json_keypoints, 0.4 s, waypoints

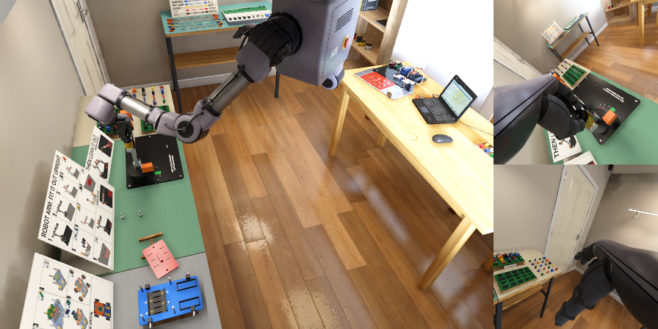R 473 -277 1246, 43 27 -86, 90 -22 38, 96, tips 15 -12 123, 26 105 124, 5 106 125, -16 106 122, -40 102 103. L 548 427 1108, -2 1 -100, -58 82 2, 18, tips 15 -31 124, 22 -64 125, 5 -63 125, -12 -58 121, -31 -59 109. Base. Camera -427 1020 1947, 41 -60 -69, -83 -56 0
{"right": {"points": [421.3, -308.8, 1349.8, 421.2, -263.7, 1224.3, 525.2, -289.6, 1268.6], "thumb": [15.0, -12.0, 123.1], "index": [25.9, 105.4, 124.4], "middle": [5.0, 106.2, 125.3], "ring": [-16.1, 106.2, 121.7], "little": [-39.7, 102.0, 103.2]}, "left": {"points": [549.5, 425.3, 1228.4, 536.6, 442.1, 1108.7, 558.4, 411.1, 1108.1], "thumb": [15.0, -30.9, 123.9], "index": [22.0, -64.2, 125.4], "middle": [5.0, -63.4, 125.1], "ring": [-11.7, -57.5, 121.3], "little": [-30.5, -58.8, 109.3]}, "base": [0.0, 0.0, 0.000]}

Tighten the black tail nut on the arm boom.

{"right": {"points": [421.1, -309.1, 1349.7, 421.0, -264.0, 1224.3, 525.0, -289.9, 1268.5]}, "left": {"points": [550.3, 425.3, 1229.4, 536.3, 442.8, 1109.7, 559.5, 408.3, 1109.2], "thumb": [15.3, -28.6, 124.1], "index": [22.1, -66.6, 125.5], "middle": [5.0, -65.9, 125.3], "ring": [-11.7, -60.4, 121.3], "little": [-31.1, -61.7, 109.3]}, "base": [-0.1, 0.2, 0.000]}
